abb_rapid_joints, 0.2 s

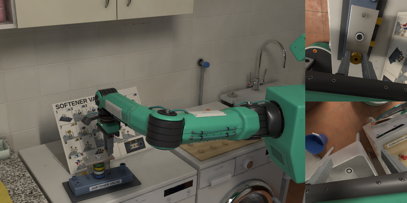R joints 82 66 -62 121 98 -109 56, 460 -332 216, 0 0 -100, 0 100 0, 110. L joints 65 118 -70 102 -79 85 89, 274 725 157, 1 0 -100, 97 23 1, 25. Torso joints 606. Base. Camera -1030 911 869, 90 -25 -37, -26 -97 2
T_ROB_R: MoveAbsJ [81.9,66.4,-61.9,121.5,98.3,-109.3,55.7], vmax, fine, tool0;
T_ROB_R: g_MoveTo 110.0;
T_ROB_L: MoveAbsJ [65.1,117.9,-70.3,101.8,-79.2,84.8,88.7], vmax, fine, tool0;
T_ROB_L: g_MoveTo 24.8;
Set_torso [605.5];
Set_base [0.0,0.0,0.0];

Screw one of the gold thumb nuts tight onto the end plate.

T_ROB_L: MoveAbsJ [65.1,117.8,-70.8,101.9,-79.2,84.1,88.7], vmax, fine, tool0;
T_ROB_L: g_MoveTo 11.6;
